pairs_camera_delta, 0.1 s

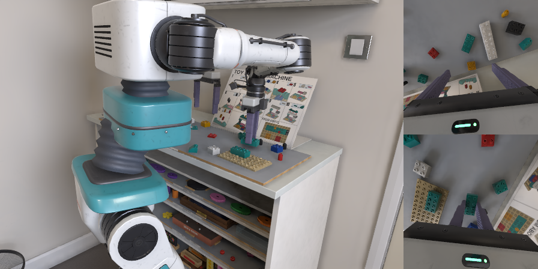R 186 17 1138, -5 95 30, 51 -24 83, 30. L 17 -122 1359, -5 95 30, -59 -27 76, 128. Base. Camera 395, 5 -95 -30

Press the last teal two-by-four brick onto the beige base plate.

R: position x=+1 y=-20 z=-16 rotation rx=+0.0 ry=+1.0 rz=+0.3 grip=-30
